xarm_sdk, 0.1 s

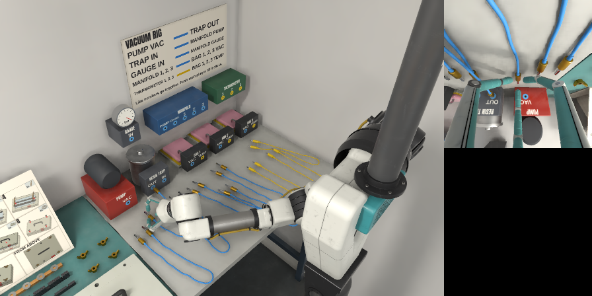R 645 53 32, 71 -2 -71, 38 86 35, 28, tips 0 -20 200, 17 10 200, -17 10 199. Base. Camera -149 555 1101, 51 -57 -64, -74 -67 0
arm.set_servo_cartesian([644.8, 53.3, 31.6, 153.7, 37.9, 139.5])
arm.set_gripper_position(134)
arm.move_thumb(0.0, -20.4, 199.6)
arm.move_index(17.4, 10.0, 199.7)
arm.move_middle(-17.4, 9.9, 199.4)
base.move(0.0, 0.0, 0.0)

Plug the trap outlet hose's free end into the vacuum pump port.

arm.set_servo_cartesian([649.0, 52.5, 23.4, 153.4, 37.9, 140.8])
arm.set_gripper_position(108)
arm.move_thumb(0.0, -17.4, 198.6)
arm.move_index(13.9, 8.0, 198.7)
arm.move_middle(-13.9, 7.9, 198.4)
